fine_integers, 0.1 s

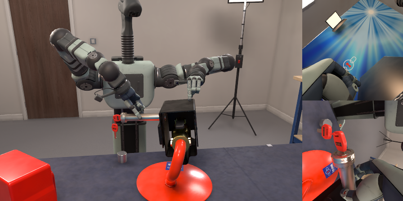R 489 33 240, 50 50 -71, -87 30 -40, 20, tips 12 24 104, 20 55 106, 6 57 106, -9 36 47. L 519 207 314, 66 -24 -71, -67 24 -71, 0, tips 17 -37 68, 14 -40 105, 5 -37 62, -9 -34 56. Camera 1323 -25 565, -95 11 -30, 12 99 0
48936,3274,24038,-15130,18132,822,1966,1248,2373,10416,2025,5457,10558,561,5741,10553,-863,3644,4677,51935,20740,31436,-14724,20900,-8695,0,1737,-3742,6773,1442,-4022,10461,524,-3698,6226,-857,-3392,5579

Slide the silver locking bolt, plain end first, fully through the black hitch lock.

48972,3599,24282,-15156,18044,933,524,1227,4206,9790,1843,4362,10211,507,4682,10151,-860,3599,4716,51954,20753,31144,-14717,20900,-8692,0,1807,-3738,6818,1393,-4061,10489,524,-3697,6217,-859,-3392,5569
